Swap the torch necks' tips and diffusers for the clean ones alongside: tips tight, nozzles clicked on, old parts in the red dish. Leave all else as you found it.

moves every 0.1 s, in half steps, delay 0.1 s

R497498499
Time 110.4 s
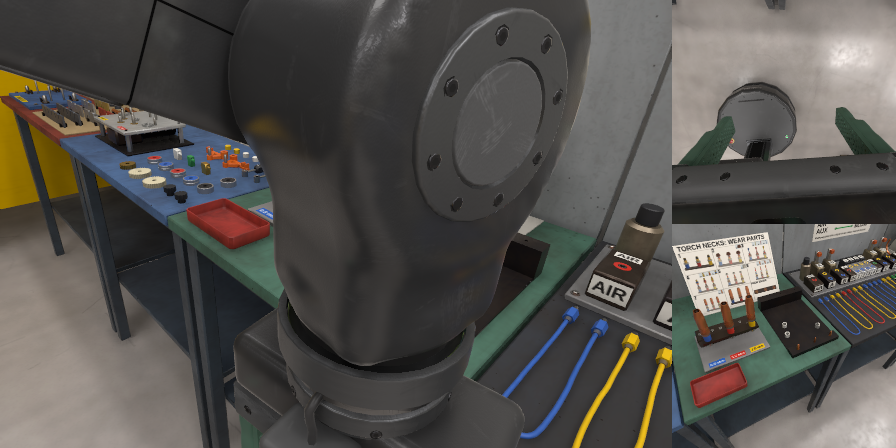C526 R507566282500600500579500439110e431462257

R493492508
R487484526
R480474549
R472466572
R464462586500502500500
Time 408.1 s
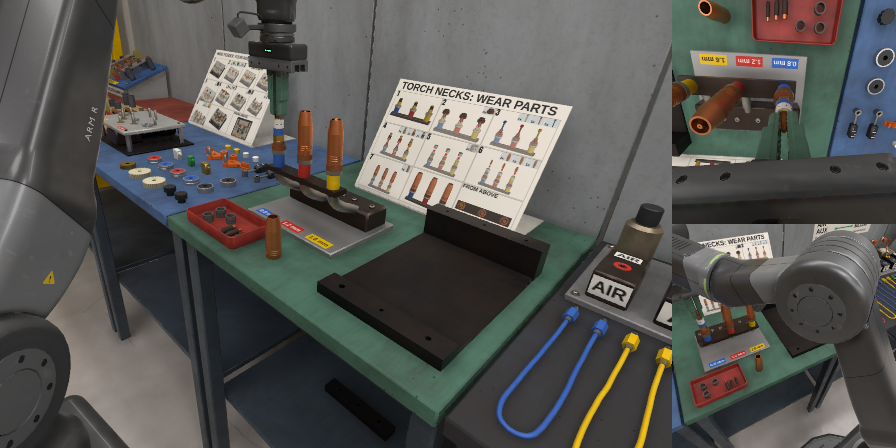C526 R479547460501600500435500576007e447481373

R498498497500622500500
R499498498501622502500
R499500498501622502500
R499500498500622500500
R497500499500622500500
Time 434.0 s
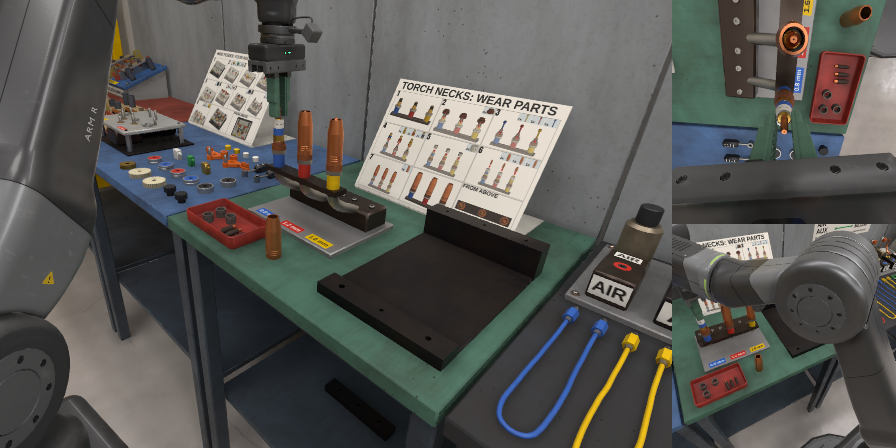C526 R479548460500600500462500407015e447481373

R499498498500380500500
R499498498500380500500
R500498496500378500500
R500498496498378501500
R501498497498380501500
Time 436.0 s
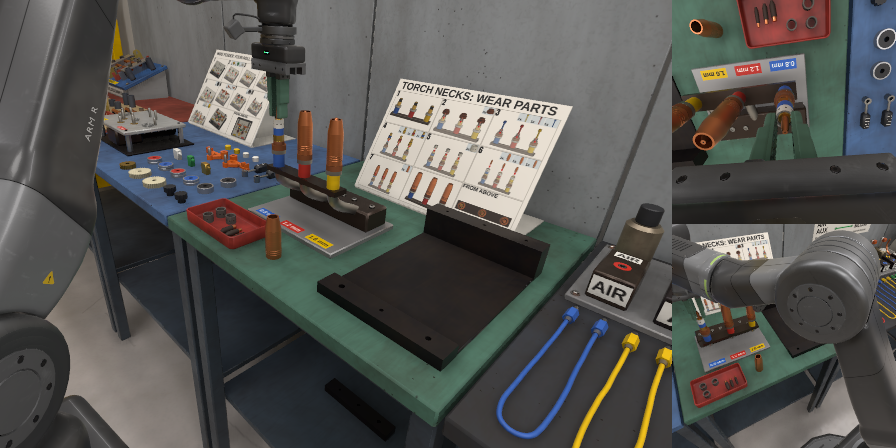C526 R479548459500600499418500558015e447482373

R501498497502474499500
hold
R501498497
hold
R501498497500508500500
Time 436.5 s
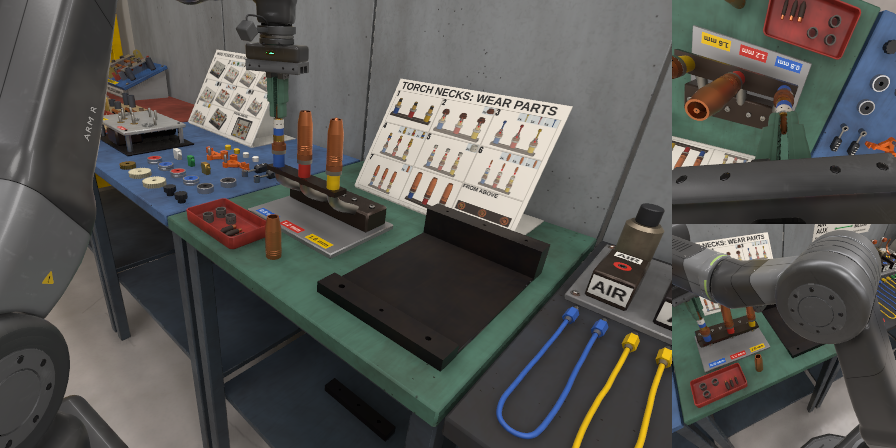C526 R479548460501600500408500539007e447481373

R501498497500550500500
R502498496500594500500
R502498496500616500500
R502498496500622500500
R502498496500622500500
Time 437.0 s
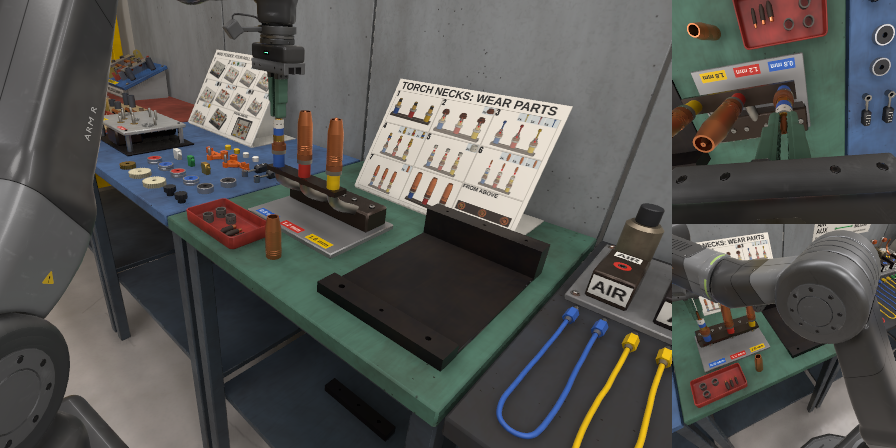C526 R479548460500600500454500589007e447481373

R500498496500622500500
R500498496500622500500
R501498497500622500500
R501498497500622500500
R501498497500620500500
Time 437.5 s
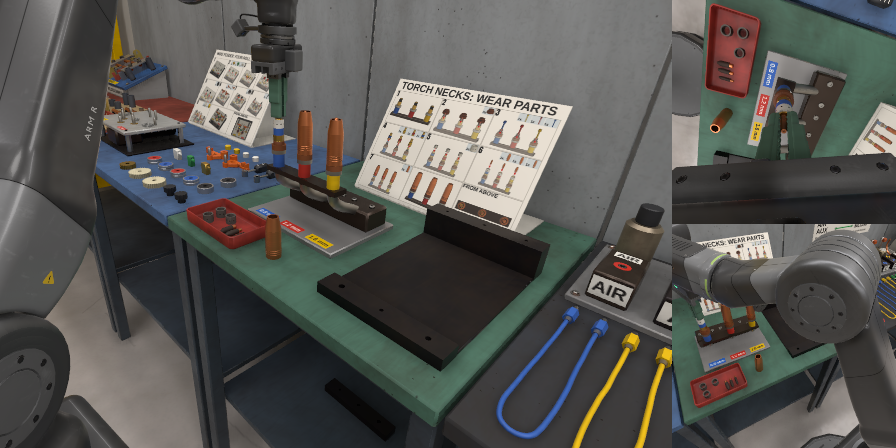C526 R479548459500600500560500580007e447481373

R499498498500620500500
R501498497500622500500
R501498497500622500500
R501498497500622500500
R501498497500622500500
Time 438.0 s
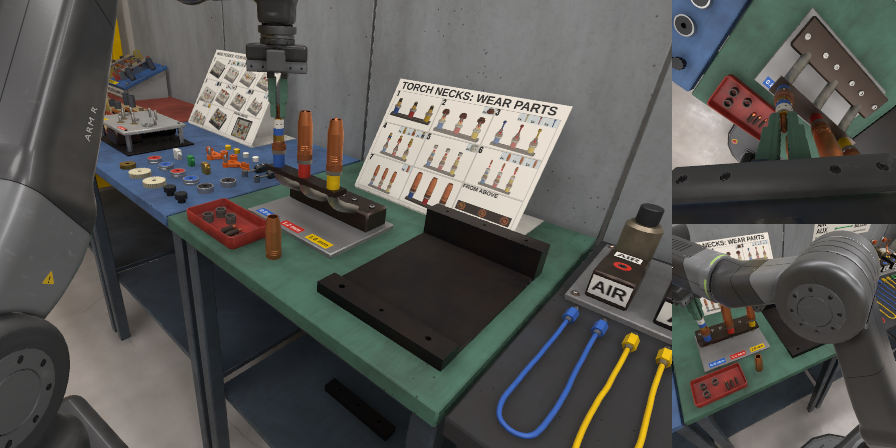C526 R479548460500600499598500481007e447482373

R501498497502622499500
R501498497502622499500
R500498496500622500500
R500498496500622500500
R502498496500622500500
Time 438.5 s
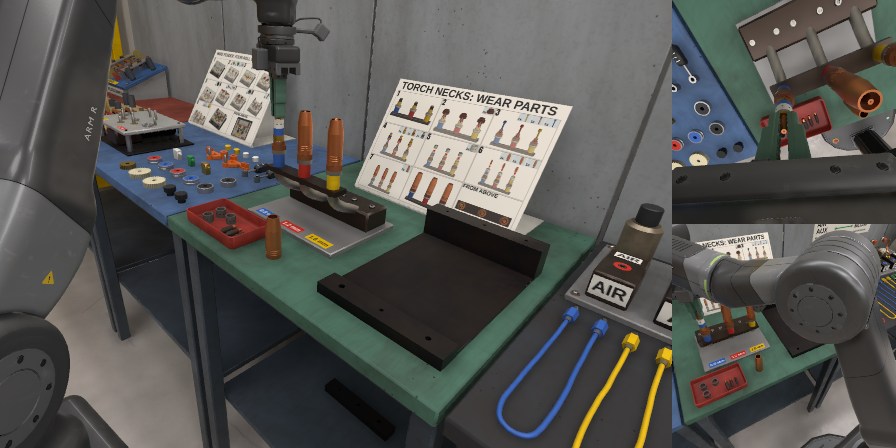C526 R479548460500600500514500401007e447481373

R502498496500620500500
R502498496500618500500
R501498495500606500500
R501498497500590500500
R501498497500582500500
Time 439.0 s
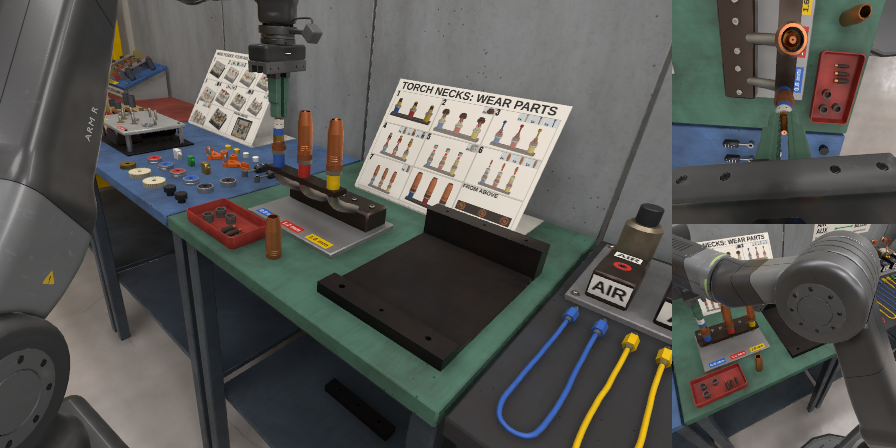C526 R479548460500600500424500435007e447482373

R499498498502582499500
R501498497502582499500
R501498497500576500514
R501498497500548500513
hold
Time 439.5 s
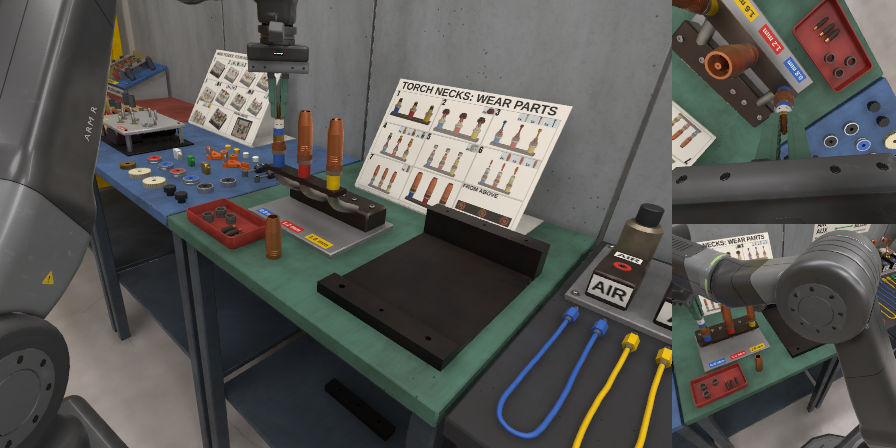C526 R479548459500600500400500493007e447481373

hold
hold
hold
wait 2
R499474498
R500452496500496500503
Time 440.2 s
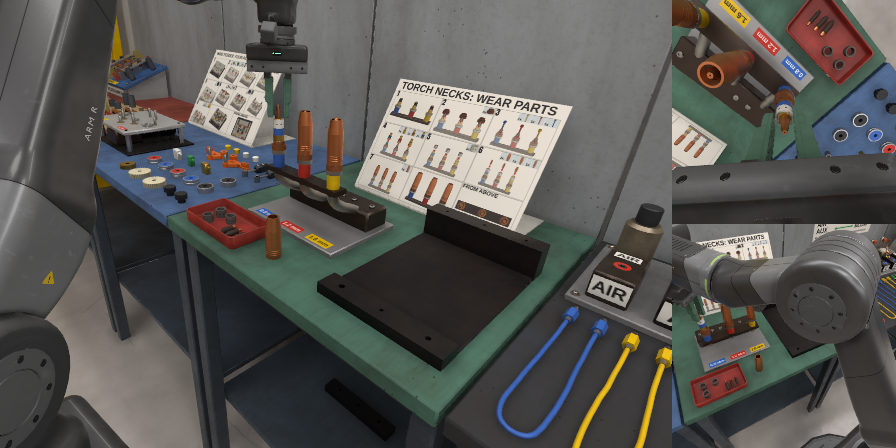C526 R479544460500600500400500495020e447481373

R500450484500478500500
R502462471500456500509
R503476461500426500500
R503492454500404500505
R503508450500394500500
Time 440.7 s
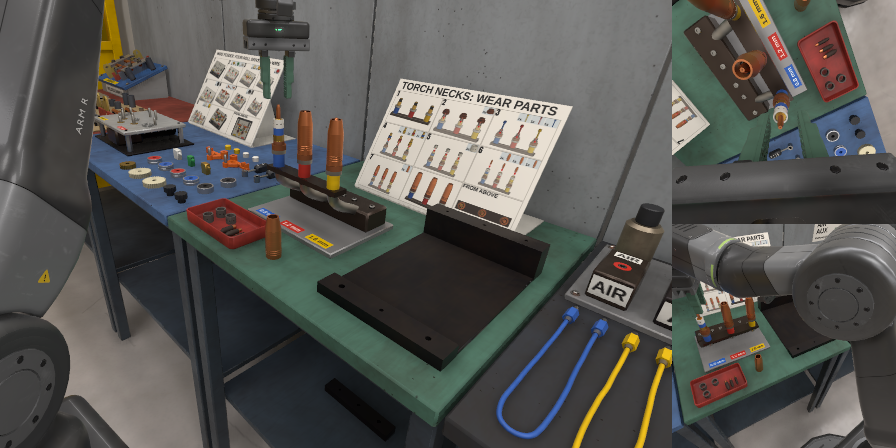C526 R480538451500600500421500439034e446476366

R504522447500390500506
R503536445500390500500
R503548445500390500505
R504558440500390500500
R505566432498390501503
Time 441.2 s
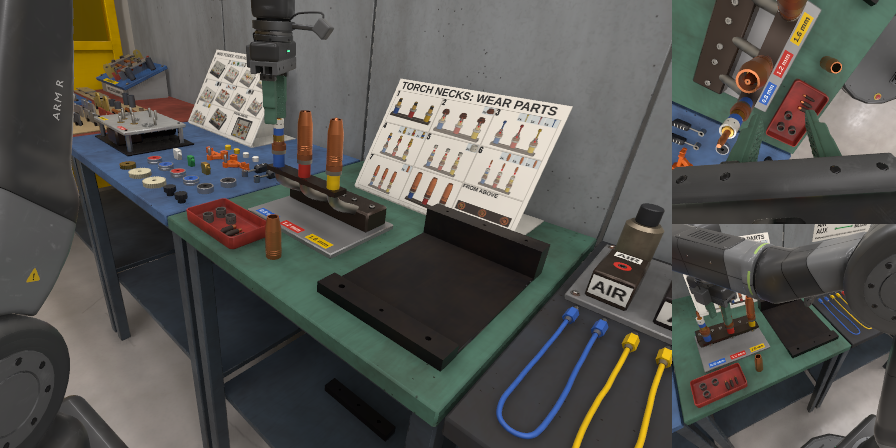C526 R480549438500600501501501400045e445469354

R504570428498396501500
R503572426500404500500
R502574427500428500500
R502572432500456500500
R503562450500480500500
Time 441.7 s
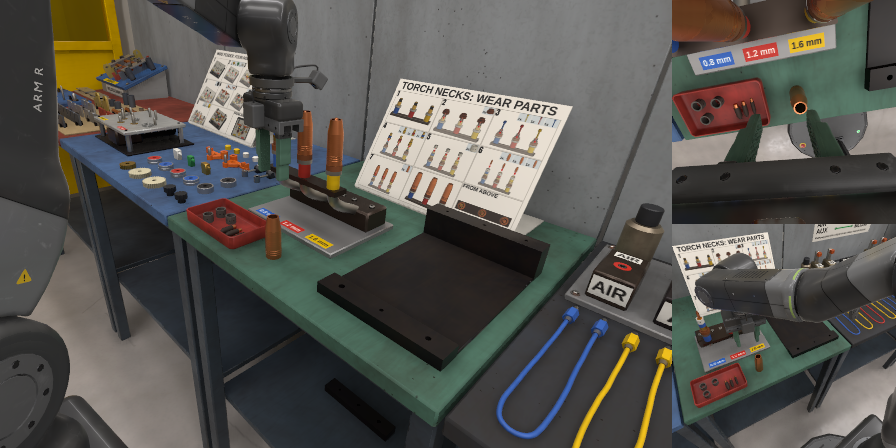C526 R481569420499600500568500427048e445466346

R501548469
R499526487
R500508496
hold
hold
hold
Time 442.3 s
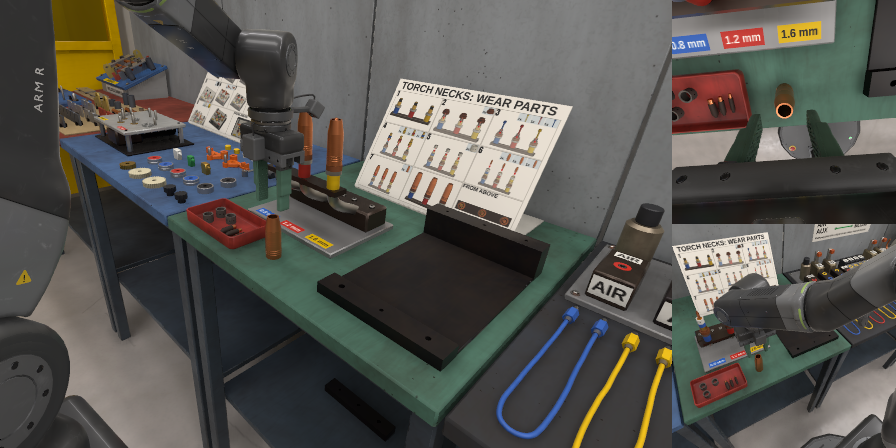C526 R481576416500600500570500429048e446466347

hold
hold
R499500498
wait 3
R501524497
R501550497
R501564497
R499564498
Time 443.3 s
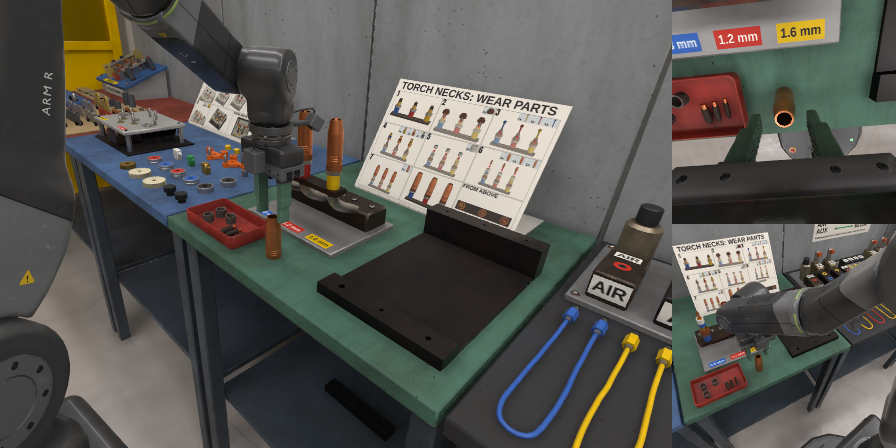C526 R481585416499600500570500429048e447468352

R501560497
R502550499
R501530497
hold
hold
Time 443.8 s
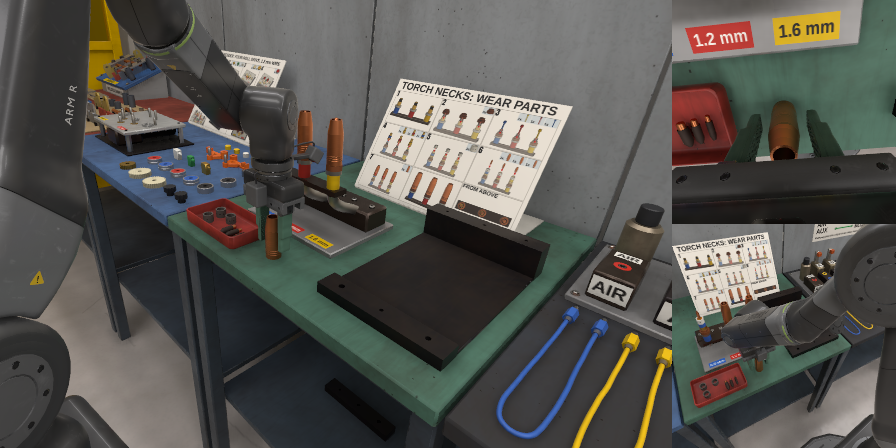C526 R481596416500600500570500429048e449472358

R499498498500498500460
R500498500500498500460
R502498499500500500460
R501498497500502500460
R499498498500500500490
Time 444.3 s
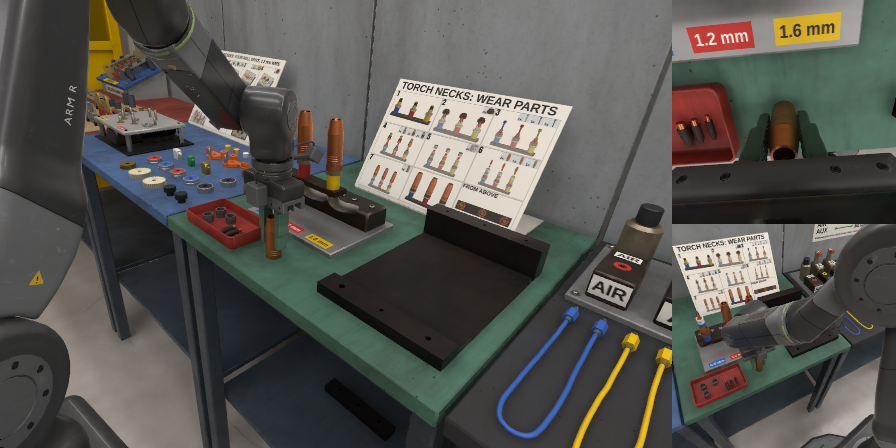C526 R481596416499600500570500429029e449472358

R499498498502500499490
R499498498502500499490
hold
hold
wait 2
R499472498
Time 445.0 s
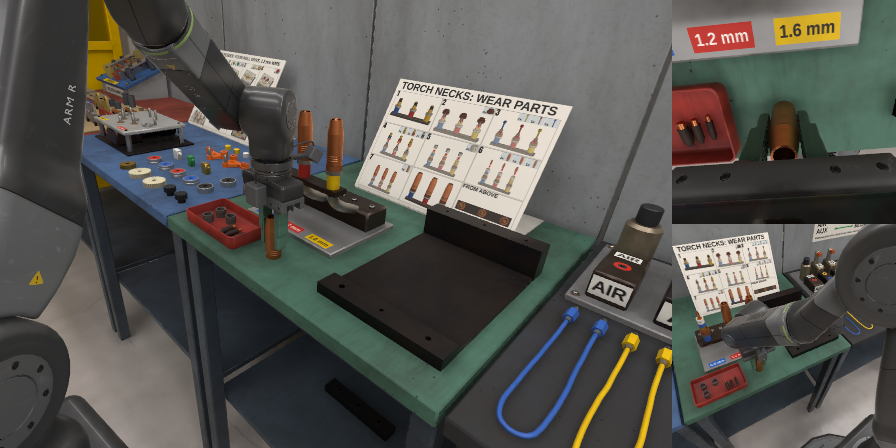C526 R481595416500600500570500429029e449472358

R499442503
R498416517
R496404533
R493398548
R494398554
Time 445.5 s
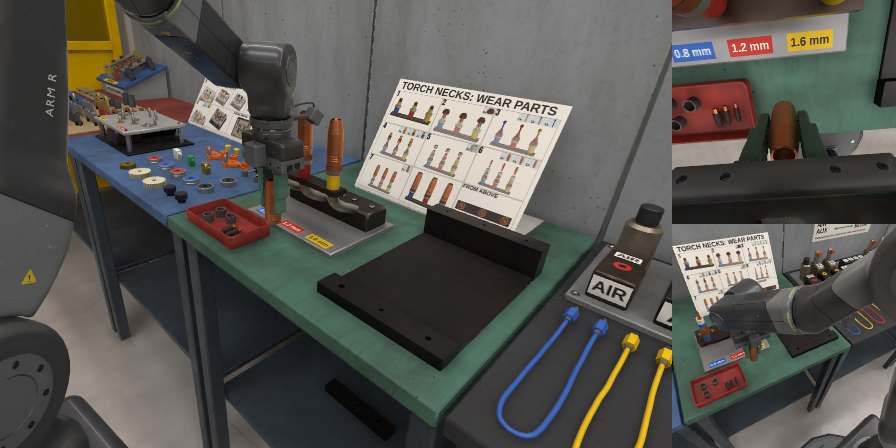C526 R480571424500600500570500429029e446468351

R497400555
R498400552
R496400553
R496400553
R497402555
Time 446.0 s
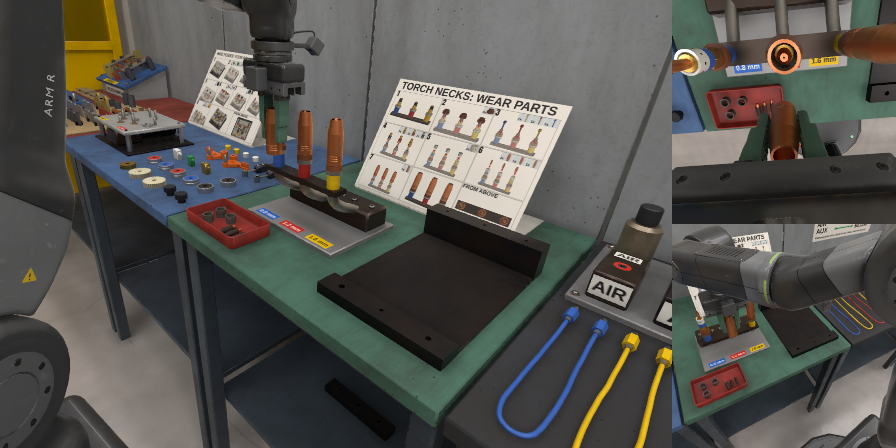C526 R480547438500600500570500429029e445469354

R498406557
R497422571
R498446580
R496484569
R496512549
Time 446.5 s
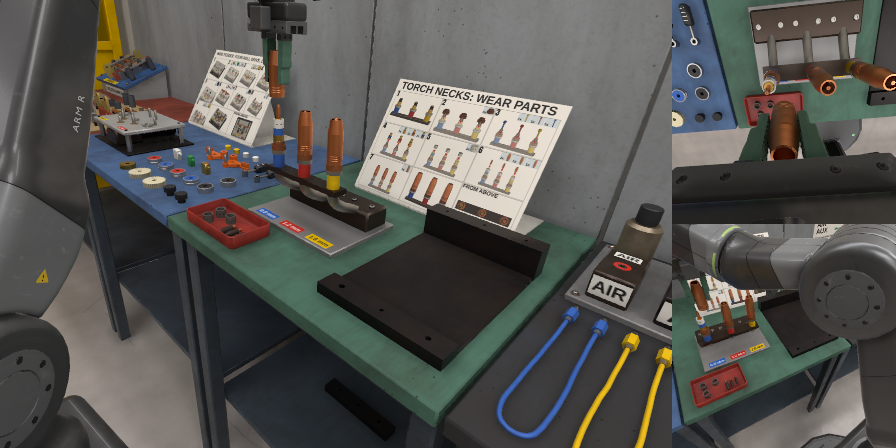C526 R479531457500600500570500429029e447479370

R497514523
R501504506
hold
hold
hold
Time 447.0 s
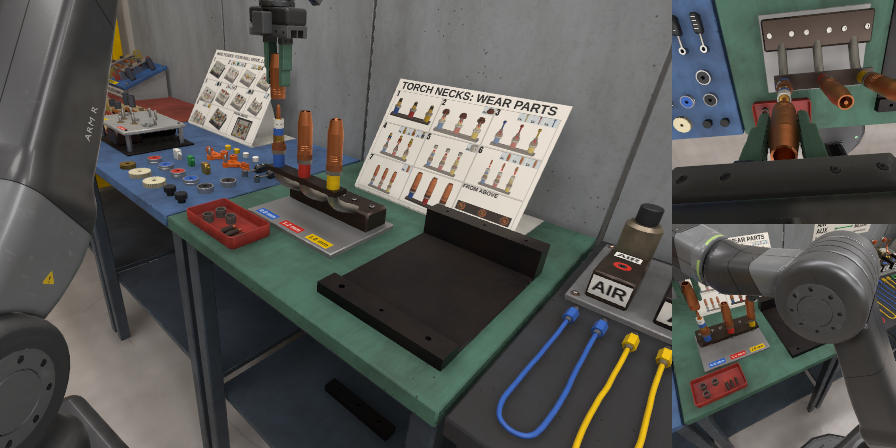C526 R479533460500600500570500429029e447482373

hold
hold
R501498495
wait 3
R502514499
R503532501
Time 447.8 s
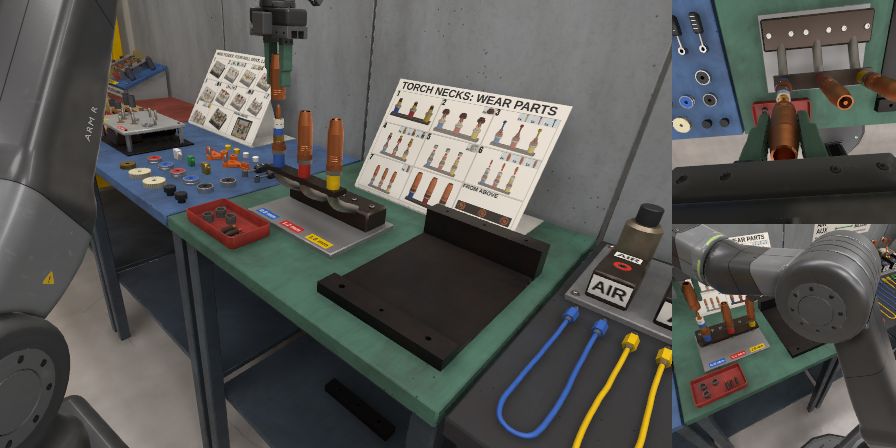C526 R479533460500600500570500429029e447481373

R502534499
R499526498
R498518497
R500514496
R501512497
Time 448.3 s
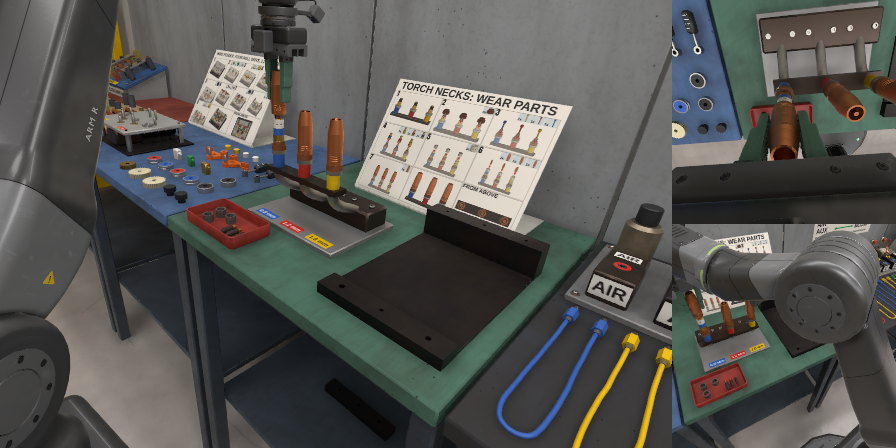C526 R479541460500600500570500429029e447481373

R501512497
R500514496
R500512496
R501510497
R501512497
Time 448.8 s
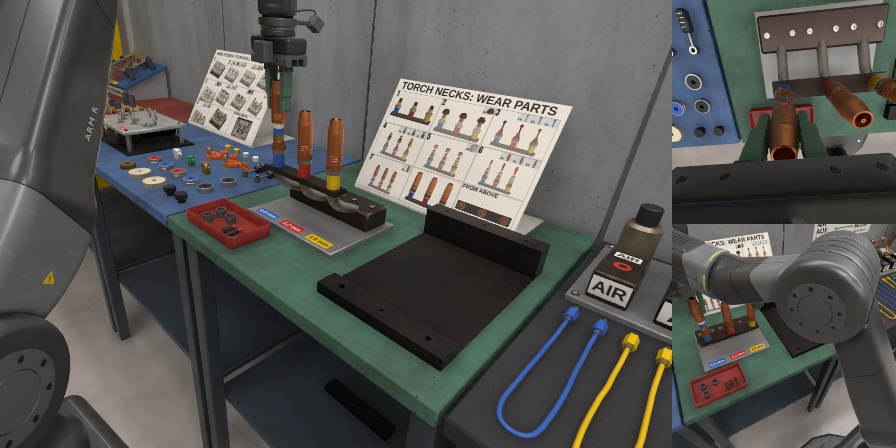C526 R479545460500600500570500429029e447482373

R501514497
R500514496
R500520496
R500528496
R500530496
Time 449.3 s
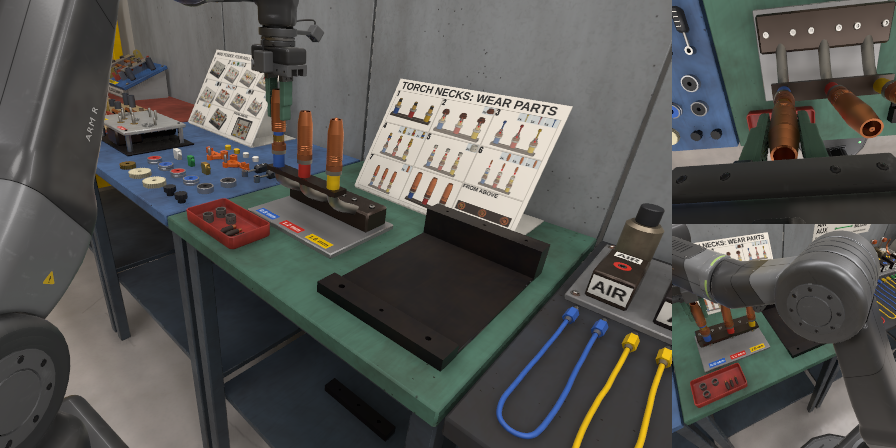C526 R479550460500600500570500429029e447482373

R501524497
R501518497
R501514497
R501508497
hold
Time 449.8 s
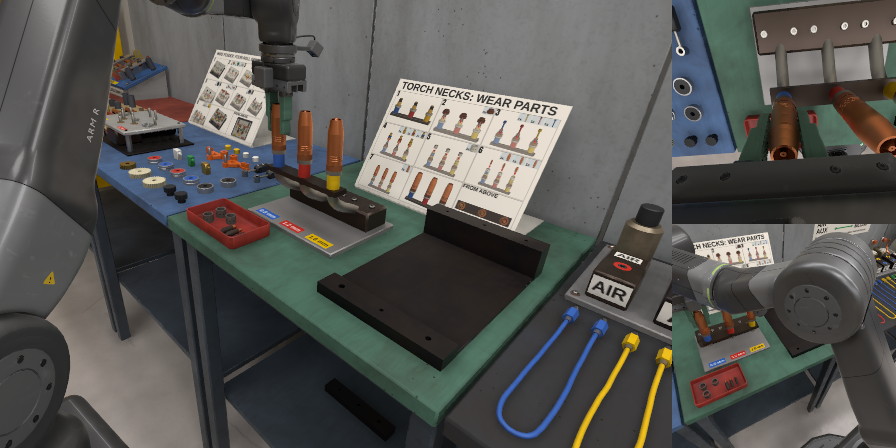C526 R479556460500600500570500429029e447482374

hold
R502502496
R502498496
R502496496
hold
hold
R502496496500500500518
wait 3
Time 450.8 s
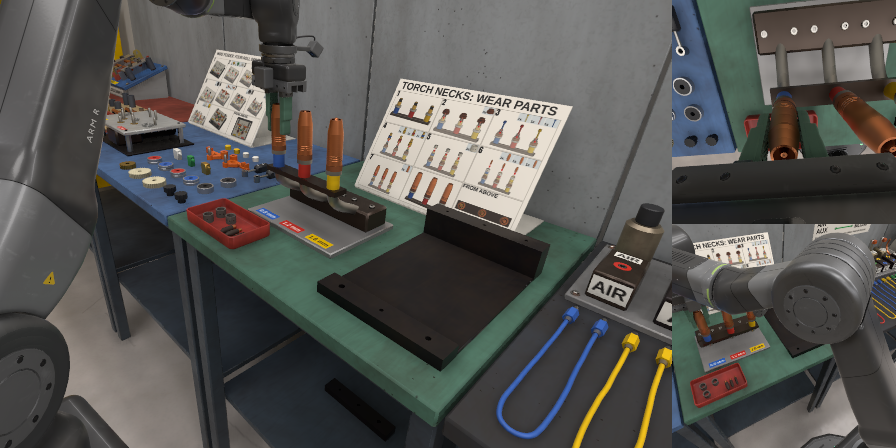C526 R479555460500600500570500429047e447482374

hold
hold
R499488498
R498466497
R498442497
R501422497
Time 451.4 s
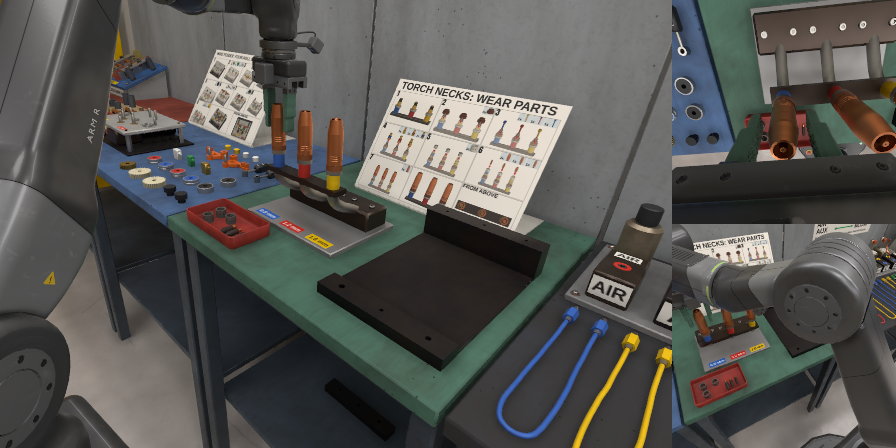C526 R479551460500600500570500429047e447482373

R498414489500500500509
R494414474
R490420455500500500526
R489434442
R491450441500500500525
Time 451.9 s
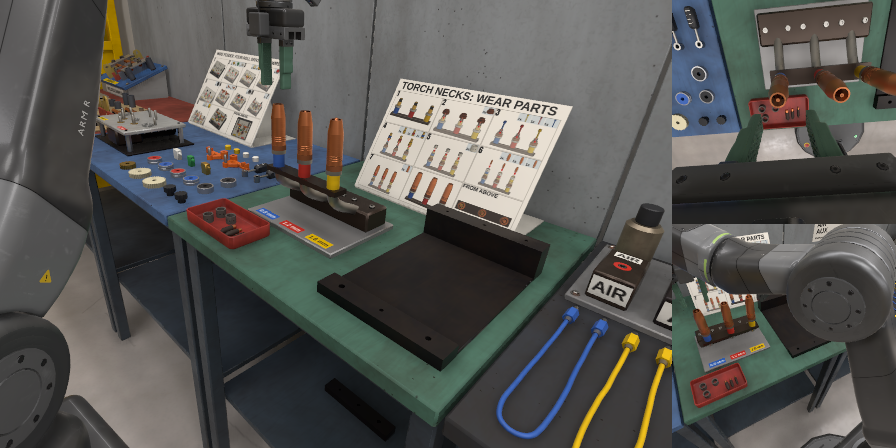C526 R478529454500600500570500429066e445475365

R492462451
R496476470
R497490488
R500498496
hold
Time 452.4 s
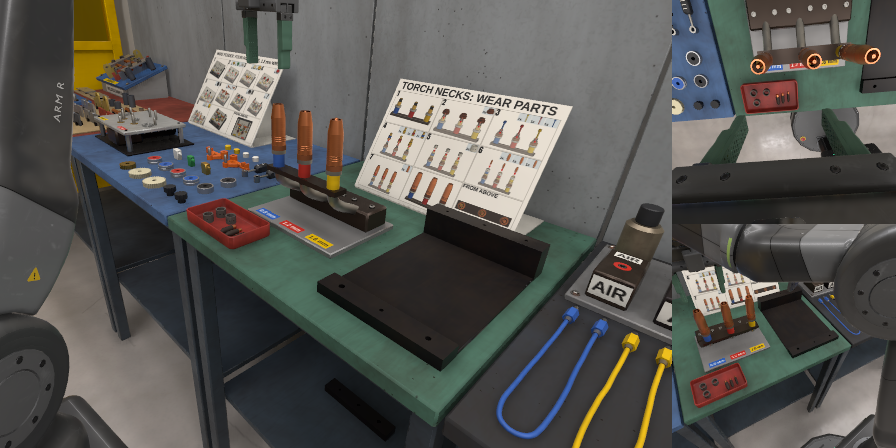C526 R476523446500600500570500429080e444472358

hold
hold
hold
hold
hold
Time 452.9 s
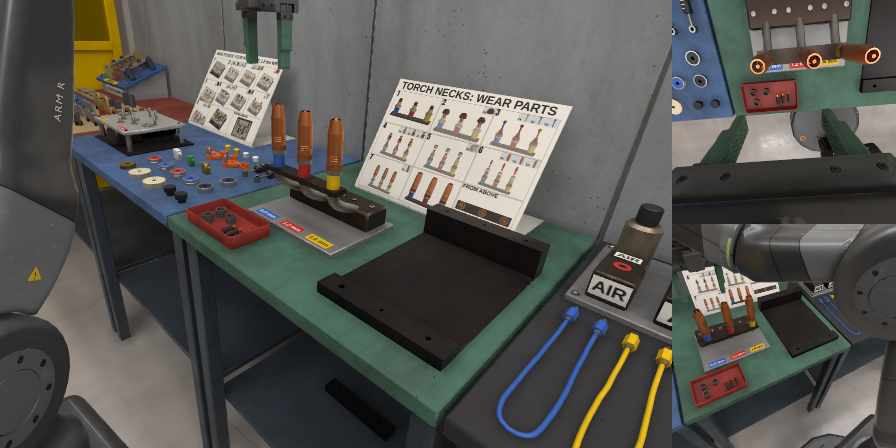C526 R476523445500600500570500429080e444472358

hold
hold
hold
hold
hold
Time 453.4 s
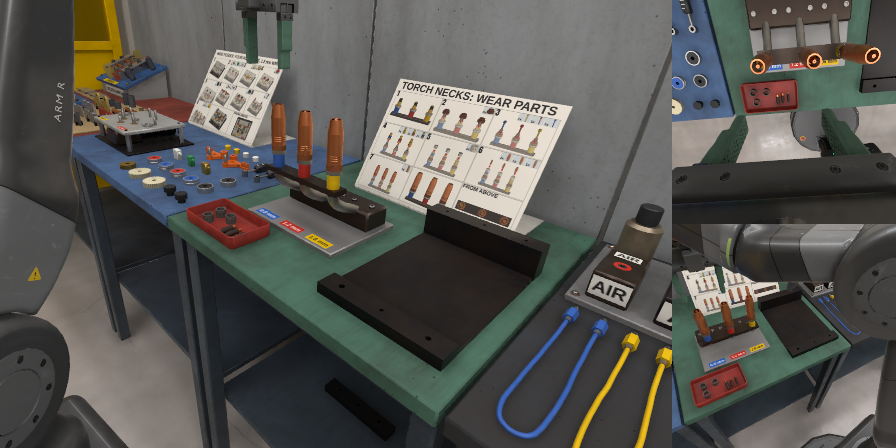C526 R476523445500600500570500429080e444472358

done
